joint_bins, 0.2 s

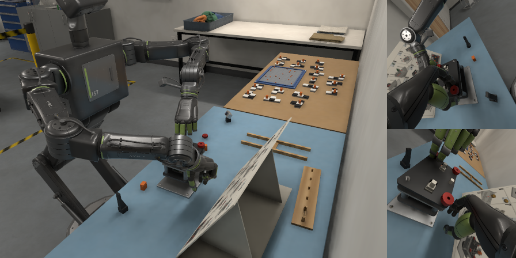R joints 81 29 -88 60 117 -63 -62, 581 -115 58, 0 0 -100, 11 99 0, 29, tips 15 25 125, 24 69 126, 6 69 126, -10 40 66, -21 39 60. L joints 94 33 -96 104 92 -49 0, 455 3 134, 1 0 -100, -33 94 0, 29, tips 16 -25 124, 23 -69 126, 6 -69 125, -10 -41 66, -21 -39 59. Torso joints 375. Base. Camera 930 -748 673, -43 75 -50, 87 49 -2

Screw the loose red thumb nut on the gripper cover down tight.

128 128 128 128 128 128 128 78 128 128 128 128 128 128 128 128 128 128 128 128 128 128 128 130 128 125 134 113 129 154 49 127 125 128 129 134 127 128 132 128 128 128 128 128 128 128 128 128 128 128
